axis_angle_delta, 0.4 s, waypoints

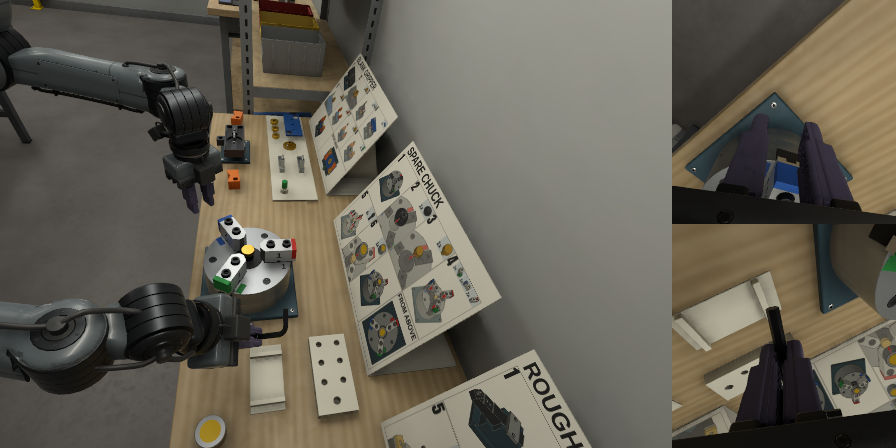R 381 -160 110, 48 29 -83, 0 94 33, 8. L 266 138 138, 1 -2 -100, 75 66 0, 27. Base. Camera 404 -433 663, 20 68 -70, 98 -13 15

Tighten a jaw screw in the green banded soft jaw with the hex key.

right position: -1.4 0.8 1.9; rotation: -0.31 -0.68 0.66 47.7; gripper: 0.0
left position: -0.4 -6.6 0.3; rotation: -0.11 -0.17 -0.98 3.9
base: 0.0 0.0 0.0
